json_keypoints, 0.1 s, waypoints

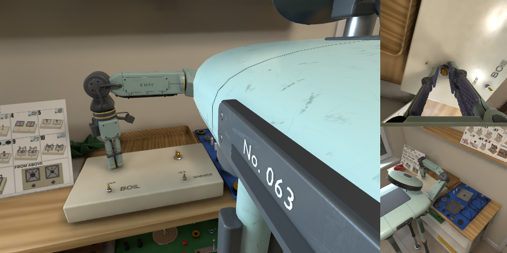R 538 403 91, 0 0 -100, -90 -43 0, 24. Base. Camera -74 233 443, 91 -13 -39, -15 -99 -4
{"arm": {"points": [537.7, 402.3, 211.2, 557.6, 412.2, 91.3, 517.9, 393.1, 91.2]}, "base": [0.0, 0.0, 0.000]}

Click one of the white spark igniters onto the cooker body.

{"arm": {"points": [537.5, 402.6, 225.6, 557.3, 412.4, 105.6, 517.7, 393.3, 105.6]}, "base": [0.3, 0.0, 0.000]}
